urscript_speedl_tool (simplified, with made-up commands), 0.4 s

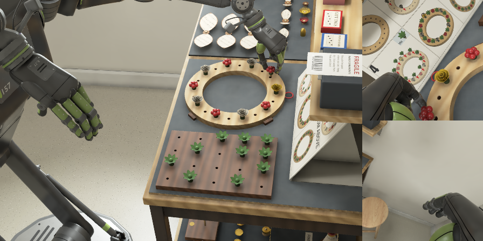R -272 718 803, 0 100 0, 90 0 -43, 96, tips 15 -12 123, 21 106 124, 4 106 125, -13 107 122, -28 104 102. L 167 1154 1455, 1 100 -2, -80 2 60, 12, tips 15 -28 124, 15 -66 125, 7 -45 66, -10 -42 58, -22 -41 53. Base. Camera 1217, -6 68 73, 100 9 0

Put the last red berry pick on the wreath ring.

right: speedl(in_tool([0.000, -0.001, 0.000, 0.00, 0.00, 0.00]), a=5)
right: rq_move(0)
right: set_thumb([0.000, 0.000, 0.000])
right: set_index([0.000, 0.000, 0.000])
right: set_middle([0.000, 0.000, 0.000])
right: set_ring([0.000, 0.000, 0.000])
right: set_little([0.000, 0.000, 0.000])
left: speedl(in_tool([0.000, 0.000, 0.013, 0.00, 0.00, 0.00]), a=5)
left: rq_move(255)
left: set_thumb([0.000, 0.000, 0.000])
left: set_index([0.000, 0.000, 0.000])
left: set_middle([0.000, 0.000, 0.000])
left: set_ring([0.000, -0.003, -0.003])
left: set_little([-0.001, -0.002, -0.002])
set_base([0.000, 0.000, 0.000])
